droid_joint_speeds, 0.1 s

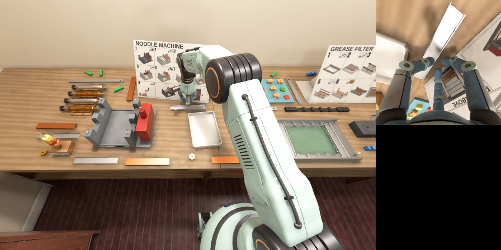R joints -19 58 61 -2 57 19, 616 212 39, 0 0 -100, 100 2 0, 19, tips 0 -18 146, 15 8 147, -15 9 146. Torso joints 321. Base. Head 0 57. Camera 38 210 696, 54 0 -84, 0 -100 0

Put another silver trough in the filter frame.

[0.00, 0.12, 0.00, 0.00, -0.12, 0.00, 0.87, 0.000, 0.000, 0.000, 0.000, 0.000, 0.000, 0.000, 0.000, 0.000, 0.000, 0.000, 0.000, 0.00, 0.00, 0.00]
